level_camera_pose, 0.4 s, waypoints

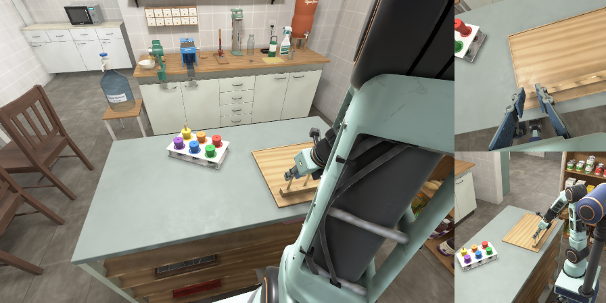R 234 522 456, -10 90 42, 97 0 24, 28. Base. Camera 643, 0 67 74, 100 0 0
R559630364490590542597500524028 B500500500

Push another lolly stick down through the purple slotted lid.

R559631364490590542597500524000
